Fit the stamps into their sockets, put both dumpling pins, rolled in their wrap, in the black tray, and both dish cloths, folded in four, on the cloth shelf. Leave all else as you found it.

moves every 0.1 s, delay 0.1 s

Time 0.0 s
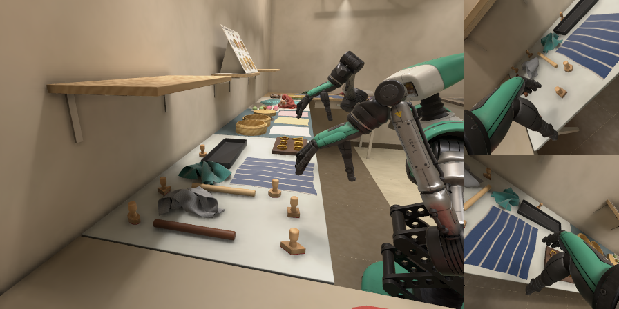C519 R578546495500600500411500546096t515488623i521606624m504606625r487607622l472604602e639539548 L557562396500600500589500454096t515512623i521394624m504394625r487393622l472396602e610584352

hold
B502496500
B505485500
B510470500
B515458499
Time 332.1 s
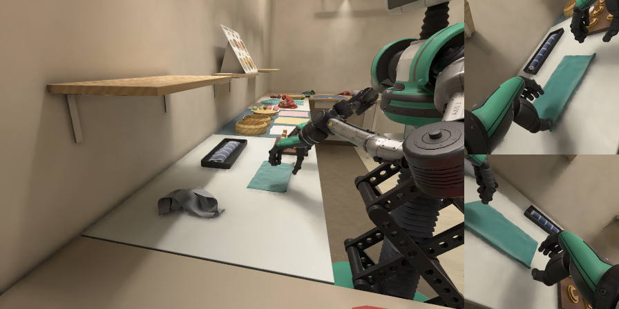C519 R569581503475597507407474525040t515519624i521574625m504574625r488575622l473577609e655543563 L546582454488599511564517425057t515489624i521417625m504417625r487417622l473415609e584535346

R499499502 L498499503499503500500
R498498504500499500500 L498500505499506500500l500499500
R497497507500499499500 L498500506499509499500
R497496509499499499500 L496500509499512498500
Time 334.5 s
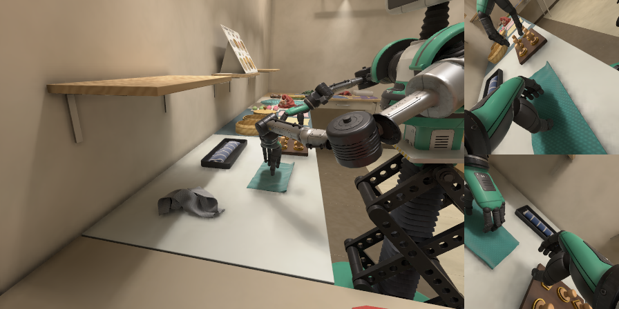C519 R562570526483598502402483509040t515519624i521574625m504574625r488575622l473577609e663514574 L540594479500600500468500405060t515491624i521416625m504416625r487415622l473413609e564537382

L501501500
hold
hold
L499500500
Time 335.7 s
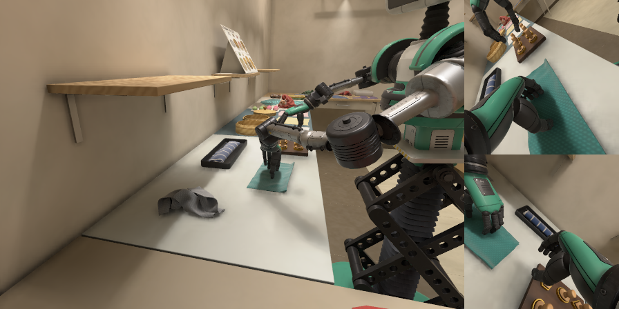C519 R562570526483598501402483508040t515519624i521574625m504574625r488575622l473577609e663514574 L540597479500600501468500405060t515491624i521416625m504416625r487415622l473413609e565538382

hold
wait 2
Lt500494500i500505500m500505500r500505500l500505500
hold
Li500505500r500505500
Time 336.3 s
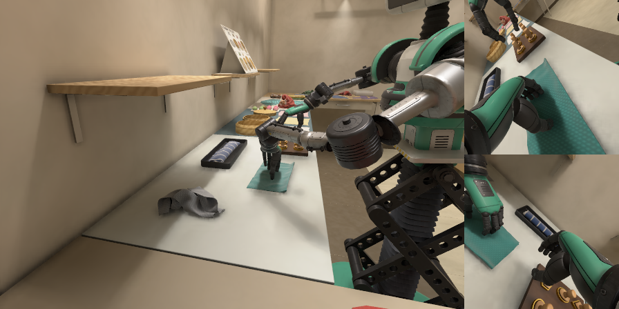C519 R562570526483598501402483508040t515519624i521574625m504574625r488575622l473577609e663514574 L540598479500600501468501405059t515490624i521416625m504417625r487416622l473414609e565538382

Lt500496500i500505500m500505500r500505500l500504500
Lt500496500i500505500m500505500r500505500l500504500
Li500505500m500505500r500505500l500504500
Lt500496500i500505500m500505500r500505500l500504500
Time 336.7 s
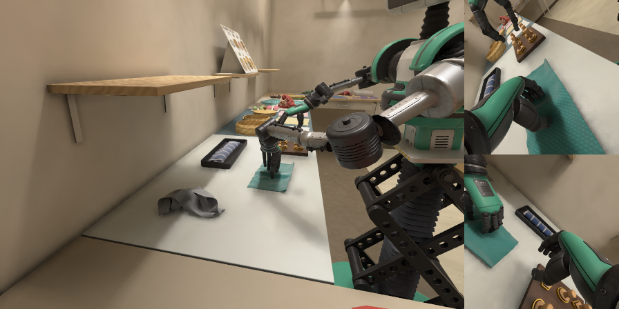C519 R562570526483598501402483508040t515519624i521574625m504574625r488575622l473577609e663514574 L540598479500600501468501405046t515484624i521423625m504423625r487423622l473421609e565538382

Lt500496500i500505500m500505500r500505500l500504500
Lt500496500i500505500m500505500r500505500l500504500
Lt500496500i500505500m500505500r500505500l500504500
Lt500496500i500505500m500505500r500505500l500504500
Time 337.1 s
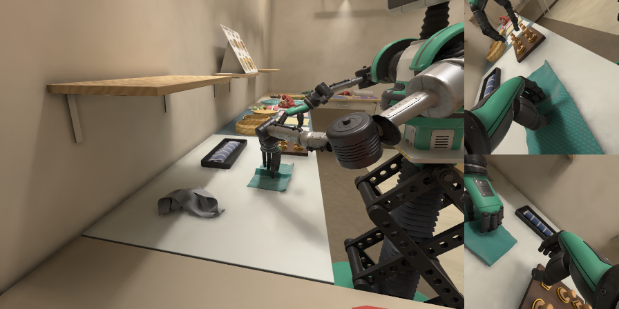C519 R562570526483598501402483508040t515519624i521574625m504574625r488575622l473577609e663514574 L540598479500600501468501405036t515480624i521429625m504429625r487429622l473426609e565538382

Lt500496500i500505500m500505500r500505500l500505500
Lt500496500i500506500m500505500r500505500l500505500
Lt500495500i500506500m500505500r500505500l500505500
Lt500495500i500506500m500505500r500505500l500505500
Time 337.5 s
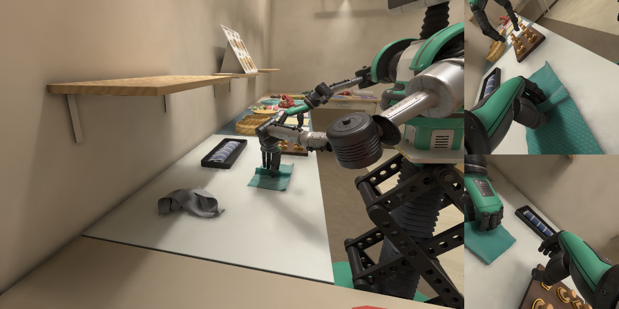C519 R562570526483598501402483508040t515519624i521574625m504574625r488575622l473577609e663514574 L540598479500600501468501405026t515476624i521435626m504435625r487435622l472431609e565538382

Lt500495500i500506500m500505500r500505500l500505500
Lt500495500i500506500m500505500r500505500l500506500
Lt500495500i500506500m500505500r500505500l500506500
Lt500495500i500507500m500505500r500505500l500506500
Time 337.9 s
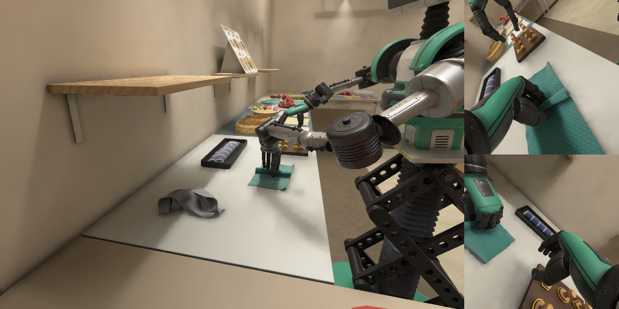C519 R562570526483598501402483508040t515519624i521574625m504574625r488575622l473577609e663514574 L540598479500600501468501405014t515470625i521441626m504442625r487441622l472437609e565538382

Lt500494500i500507499m500505500r500505500l500506500
Lt500493500i500508499m500505500r500506500l500506500
Lt500493500i500507498m500506500r500506500l500506500
Lt500493500m500506500r500506500l500506500
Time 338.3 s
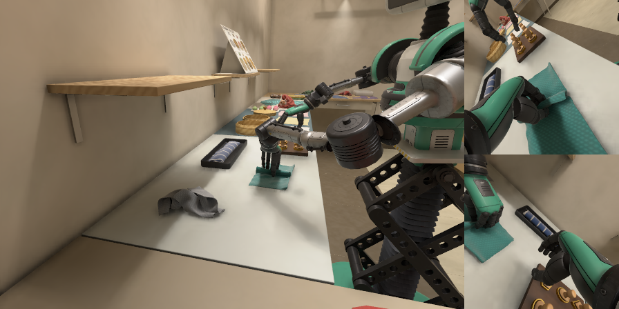C519 R562570526483598501402482508040t515519624i521574625m504574625r488575622l473577609e663514574 L540598479500600501468501405003t515466625i521448626m504447626r487447622l472445610e565538382

Lt500495498i500502499m500502499
Lt501489497i499506498m501504498
Lt501485495i499508497m501505497
hold
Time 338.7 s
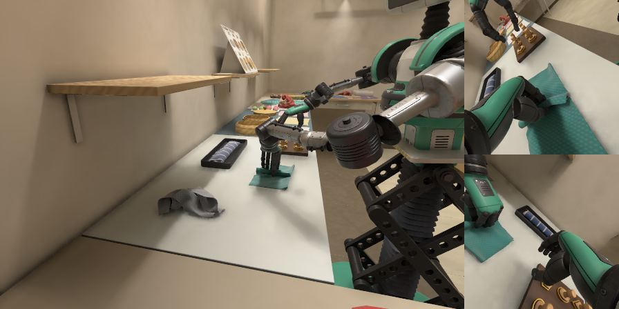C519 R562570526483598501402482508040t515519624i521574625m504574625r488575622l473577609e663514574 L540598479500600501468500405001t515465625i522449626m504449626r487453622l472451610e565538382

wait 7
L500499500t502480493i498511496m500506497
L500496500t503472489i498515494m500508496
L501489500t503472489
L501483500t503471489
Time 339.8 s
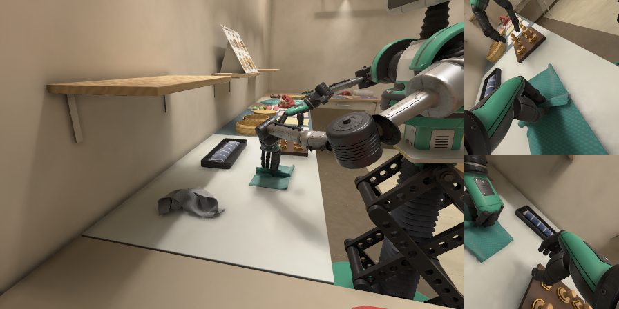C519 R562570526483598501402483508040t515519624i521574625m504574625r488575622l473577609e663514574 L540596479500600501468500405000t515465625i522451625m503449626r487453622l472451610e565538382

L501478500
L502475499
L501474499i497514494m502509496
L500473499
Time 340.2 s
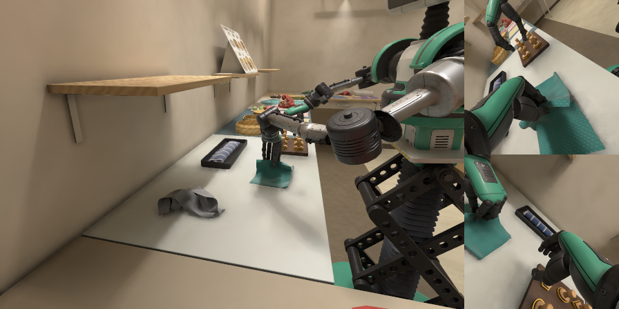C519 R562570526483598501402482508040t515519624i521574625m504574625r488575622l473577609e663514574 L541587479499600501468500405000t515464626i523451625m503449626r487453622l472451610e563535380

L499472500500499500500t502471488
L498472501
L498473501501498499500e495488498
L498473500501498499500
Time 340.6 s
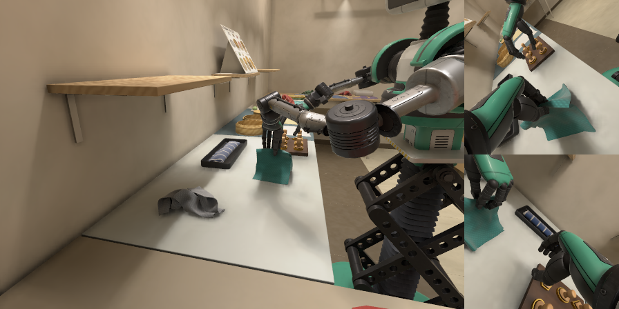C519 R562570526483598501402483508040t515519624i521574625m504574625r488575622l473577609e663514574 L540574479499600501470501405000t516464626i523451625m504449627r487453622l472451610e562531379

L498474498501498500500
L497474498501497500500
L497473497502496499500
L497471496502495499500
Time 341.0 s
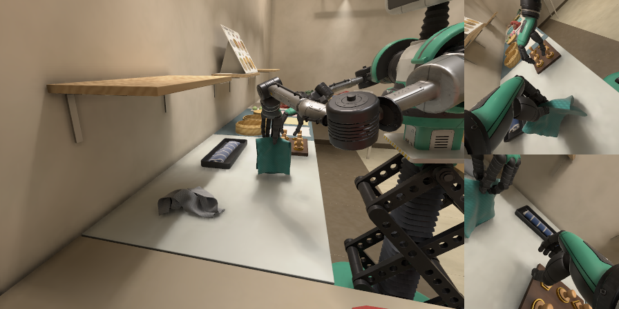C519 R562570526483598501402483508040t515519624i521574625m504574625r488575622l473577609e663514574 L539563478500600503474503404000t516464626i523451625m504449627r487453622l472451610e560526378

L496472495502493500500
L496473495503491500500
L496475494504490500500
L495474494504489500500
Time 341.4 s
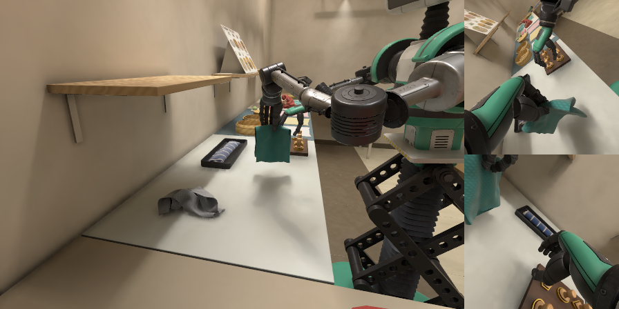C519 R562570526483598501402483508040t515519624i521574625m504574625r488575622l473577609e663514574 L537551477500600507485507401000t516464626i523451625m504449627r487453622l472451610e560523374

L494474493503488500500e502488486
L494474492503488501500
L494475493504489501500
L495475494504489500500
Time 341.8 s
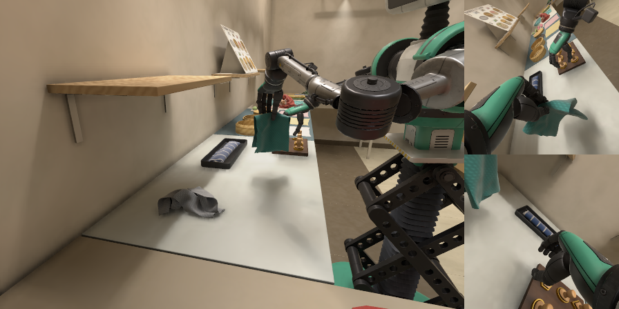C519 R562570526483598501402482508040t515519624i521574625m504574625r488575622l473577609e663514574 L535540474497599512503512401000t516464626i523451625m504449627r487453622l472451610e561518368

L496474495504489500500i496514494
L497474494504488500500
L496474493504488500500
L495475493504489500500
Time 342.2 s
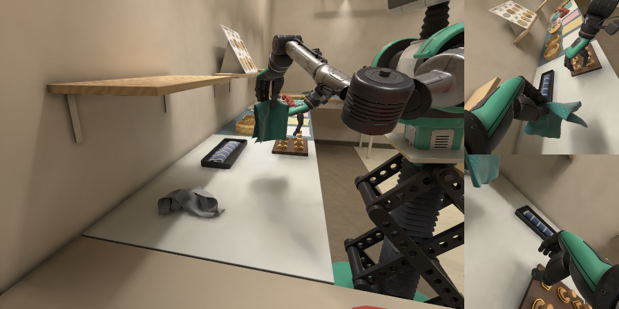C519 R562570526483598501402483508040t515519624i521574625m504574625r488575622l473577609e663514574 L533529471494598518520519404000t516464626i525451625m504449627r487453622l472451610e562515364

L494475493503489501500
L494475494503489501500
L496479495503491500500
L497484495503493500500
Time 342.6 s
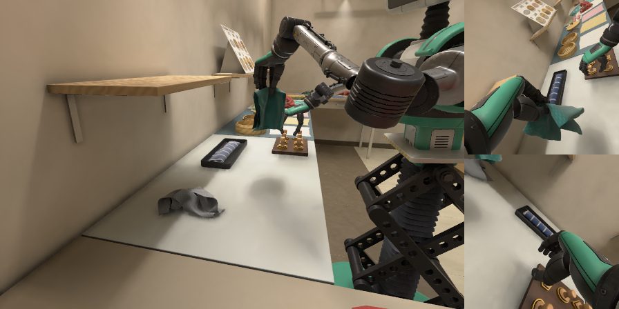C519 R562570526483598501402483508040t515519624i521574625m504574625r488575622l473577609e663514574 L530518468490597522535524410000t516464626i525452625m504449627r487453622l472451610e563511361

L498488496502495500500e502493494
L499493497501497500500
L499496499
hold
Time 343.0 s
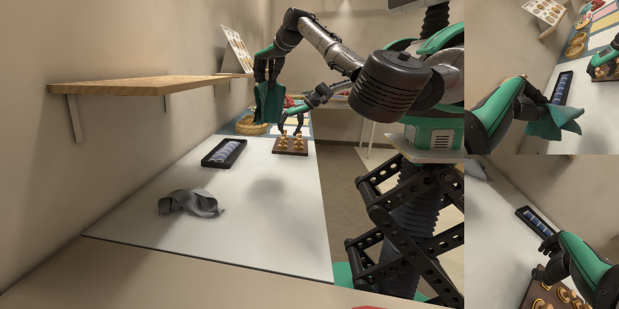C519 R562570526483598501402482508040t515519624i521574625m504574625r488575622l473577609e663514574 L529514467489597524541526413000t516464626i525452625m504449627r487453622l472451610e563508360

hold
hold
hold
hold
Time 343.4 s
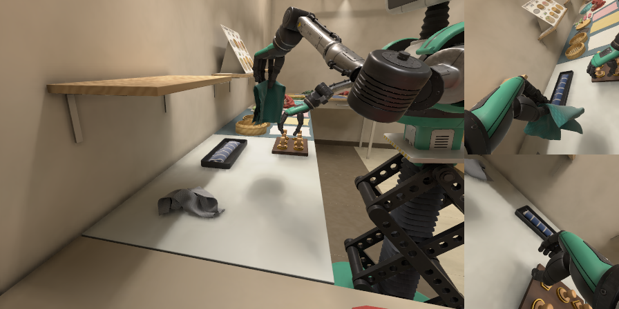C519 R562570526483598501402483508040t515519624i521574625m504574625r488575622l473577609e663514574 L529513467489597523541526413000t516464626i525452625m504449627r487453622l472451610e563508360

hold
hold
hold
hold
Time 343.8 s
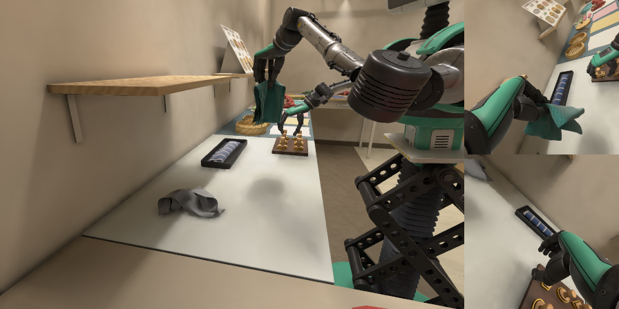C519 R562570526483598501402483508040t515519624i521574625m504574625r488575622l473577609e663514574 L529513467489597523541526413000t516464626i525452625m504449627r487453622l472451610e563508360

hold
hold
hold
L500497499500498501500
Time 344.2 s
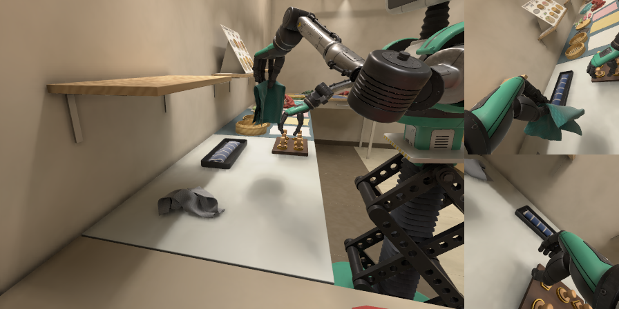C519 R562570526483598501402483508040t515519624i521574625m504574625r488575622l473577609e663514574 L529513467489597523541526413000t516464626i525452625m504449627r487453622l472451610e563508360

L500493499501497501500
L498487497502495501500
L496480496502493502500
L496473494503491503500
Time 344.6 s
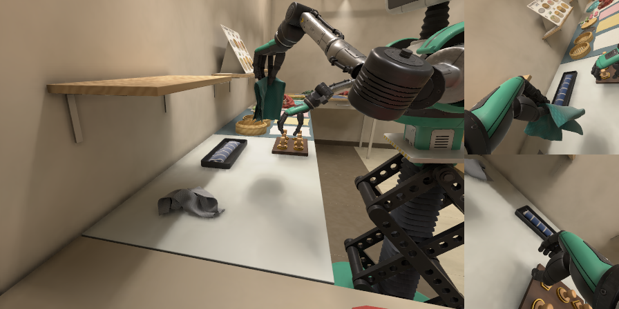C519 R562570526483598501402483508040t515519624i521574625m504574625r488575622l473577609e663514574 L528509466486596524546528416000t516464626i525452625m504449627r487453622l472451610e563507359

L497469493504489503500
L496467493504488503500
L496467493504488503500
L496468494504488503500
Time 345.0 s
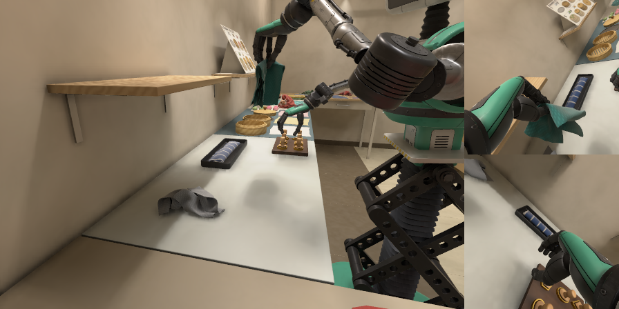C519 R562570526483598501402482508040t515519624i521574625m504574625r488575622l473577609e663514574 L526496463477594527557535426000t515464626i525452625m504449627r487453622l472451610e563503359

L495469495504488503500
L492469496504488504500
L490470496504488504500e498484506
L486473496504488504500
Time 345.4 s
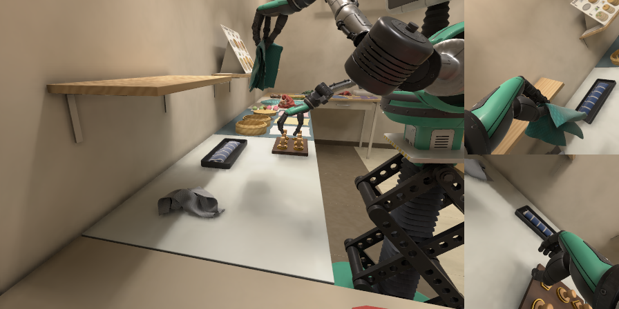C519 R562570526483598501402483508040t515519624i521574625m504574625r488575622l473577609e663514574 L523482461468591527568542440000t515464626i525452625m504449627r487453622l472451610e562497362

L481477496503488505500
L476479497503488506500
L473481498503489506500
L472483499503489506500
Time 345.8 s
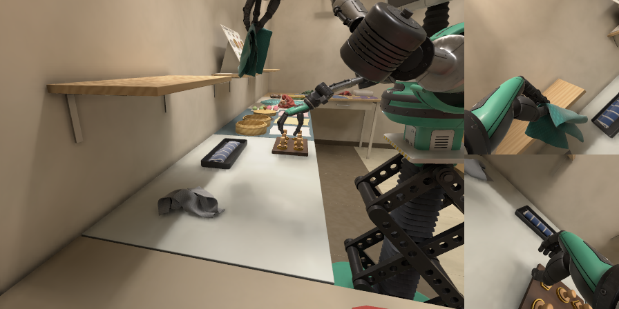C519 R562570526483598501402482508040t515519624i521574625m504574625r488575622l473577609e663514574 L514472460457586525574550455000t515464626i525452625m504449627r487453622l472451610e561492365

L472485501503490506500
L472488503503491505500
L471493504502492504500
L468497505502494504500e497497511
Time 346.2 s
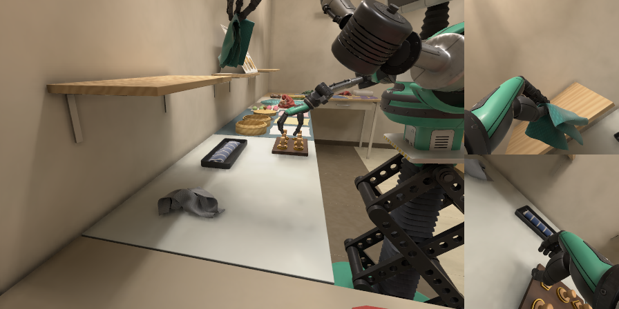C519 R562570526483598501402482508040t515519624i521574625m504574625r488575622l473577609e663514574 L501466460447582522576557468000t515464626i525452625m504449627r487453622l472451610e559489371

L466499505502496504500
L466500505501496504500
L467502506501496503500
L467502507501496503500
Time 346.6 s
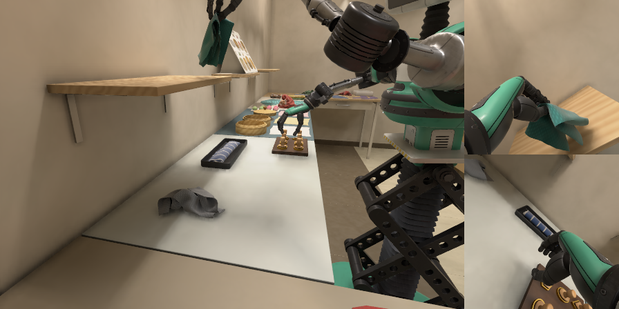C519 R562570526483598501402483508040t515519624i521574625m504574625r488575622l473577609e663514574 L486466462442579519575561474000t515464626i525452625m504449627r487453622l472451610e557488377

L466502507501496504500
L466503506501496504500
L466505506501497503500
L467506507501498503500e499500518
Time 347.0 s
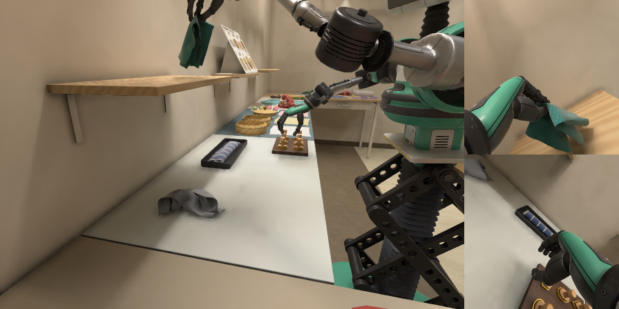C519 R562570526483598501402483508040t515519624i521574625m504574625r488575622l473577609e663514574 L471467465438577517574564479000t515464626i525452625m504449627r487453622l472451610e556489386

L469508507501499503500e499499518
L470508508e500498520
L471509508501500502500
L475508508501500502500
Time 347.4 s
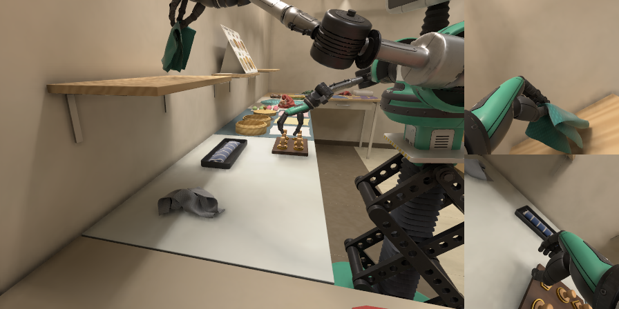C519 R562570526483598501402483508040t515519624i521574625m504574625r488575622l473577609e663514574 L457470468436575516572566481000t515464626i525452625m504449627r487453622l472451610e555488395

L480504507501500502500
L487503505
L493502502
L497501500500500501500
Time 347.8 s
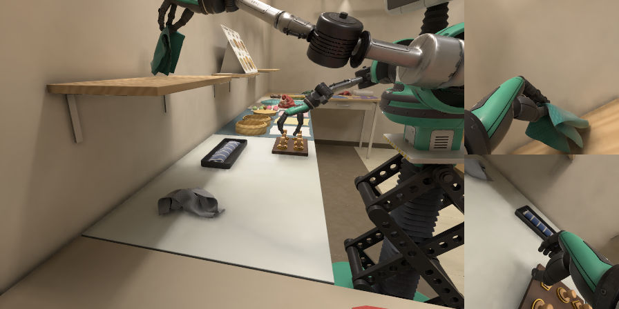C519 R562570527483598501402483508040t515519624i521574625m504574625r488575622l473577609e663514574 L449472470434574517571568481000t515464626i525452625m504449627r487453622l472451610e556487404

hold
hold
hold
hold
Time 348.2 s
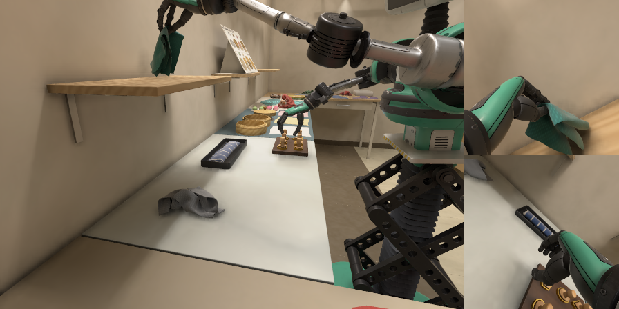C519 R562570526483598501402483508040t515519624i521574625m504574625r488575622l473577609e663514574 L448473470434573517571568481000t515464626i525452625m504449627r487453622l472451610e556487405

hold
hold
hold
hold
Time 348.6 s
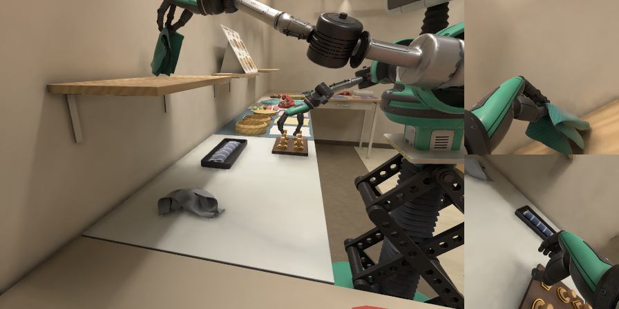C519 R562570526483598501402483508040t515519624i521574625m504574625r488575622l473577609e663514574 L448473470434573517571568481000t515464626i525452625m504449627r487453622l472451610e556487405

hold
R499500499 L501499498 B500500499
R499500497500499500500 L501499494500499500500 B501500496
R498499496 L500499490500498500500 B502500493
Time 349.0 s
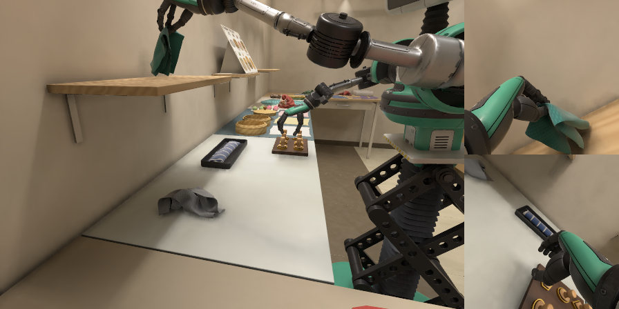C519 R562570526483598501402483509040t515519624i521574625m504574625r488575622l473577609e663514574 L449473470434573517571568481000t515464626i525452625m504449627r487453622l472451610e556487404

R497499494500498500500 L500500488500498500500 B502500491
R496500493500497500500 L500500485500498500500 B502501489
R496500491500497500500 L501499481500497500500 B503501487
R495500489500497500500 L502499477500497500500 B503500485
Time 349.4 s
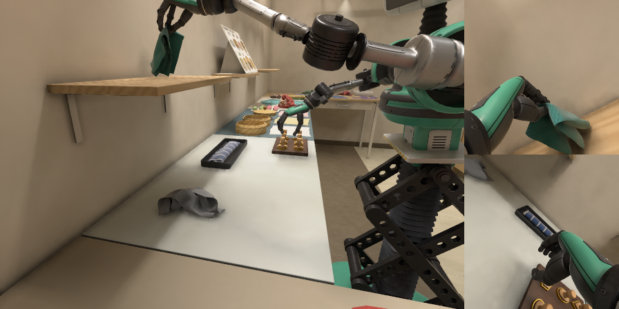C519 R562570527483598501402483508040t515519624i521574625m504574625r488575622l473577609e664517574 L448473471434573517571568482000t515464626i525452625m504449627r487453622l472451610e553488402

R495500489500497500500 L501500476500497500500 B504500483
R494500489500497500500 L502500475500497500500 B504501481
R493499488500496500500 L502500472500496500500 B504501479
R493499487500496500500 L501500469500495499500e501500476 B505500478
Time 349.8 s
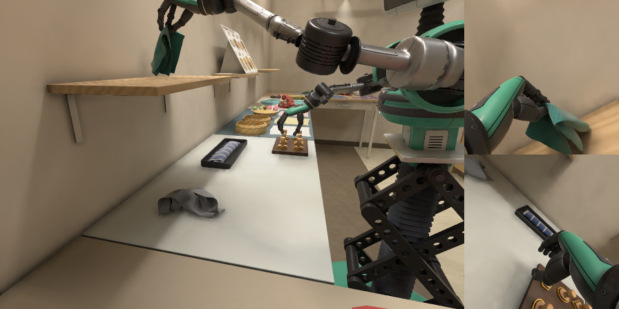C519 R562570526483599501402483509040t515519624i521574625m504574625r488575622l473577609e665522572 L448473471434573517570568481000t515464626i525452625m504449627r487453622l472451610e548491399

R494499486500496501500 L502499469500496499500e502500475 B505501478
R493500486500495500500 L502499470500496500500 B505501477
R493500485500495500500 L502500468500495500500 B505501476
R493500486500496500500 L501500468500495500500 B505500477
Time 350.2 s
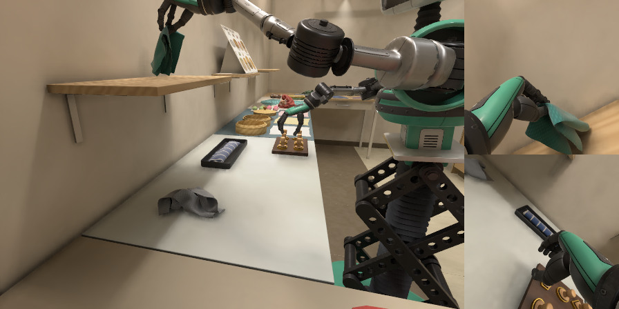C519 R563570527483598502402483509040t515519624i521574625m504574625r488575622l473577609e667527570 L449472471434573517570569481000t515464626i525452625m504449627r487453622l472451610e543492395

R493500487500496500500 L501500469500496500500 B505500477
R493499486500495500500 L502499470500496500500 B505501478
R493500486500495500500 L502500471499496499500 B505501478
R493500487500496500500 L501500471500496499500 B505501479
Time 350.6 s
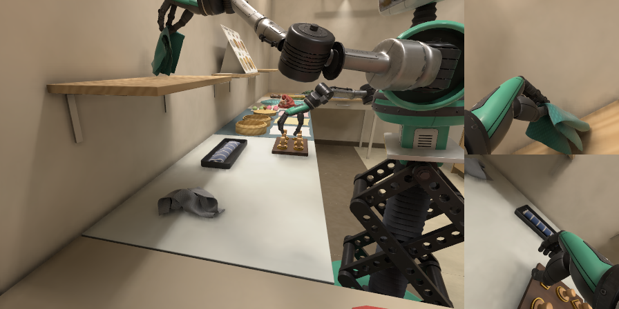C519 R563570527483599502402483509040t515519624i521574625m504574625r488575622l473577609e669532568 L449473472434573518570569481000t515464626i525452625m504449627r487453622l472451610e538494393

R494499489500497501500 L501500474500496500500 B504501481
R495499490500497501500e492503500 L501499477500496500500 B503500483
R496500490500497500500 L502499478500497500500e503498484 B503500484
R497500492500497500500 L502499482500498500500 B503501486
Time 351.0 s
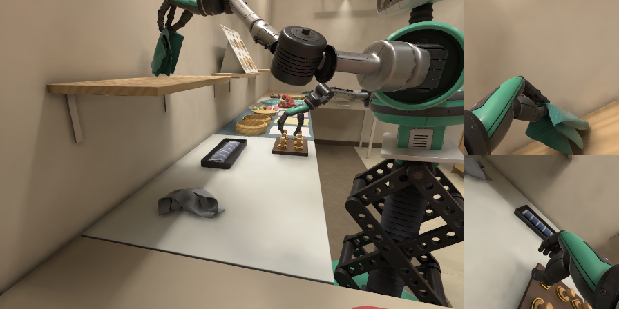C519 R563570527482598502402482509040t515519624i521574625m504574625r488575622l473577609e670535566 L448473472434573518571568481000t515464626i525452625m504449627r487453622l472451610e534495392

R497499493500498500500 L501499485500498500500 B503500489
R497499494500498500500 L500500487500498499500 B502500491
R498500496 L500499491 B502500493
R499500498 L501499495499499500500 B501500496
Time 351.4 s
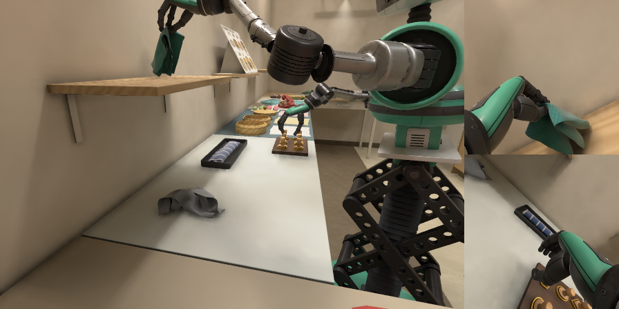C519 R563570527483598502402483509040t515519624i521574625m504574625r488575622l473577609e670536565 L448473472434573518571568481000t515464626i525452625m504449627r487453622l472451610e532495391

hold
L501500499500500500500
R500499499 L501499499
hold
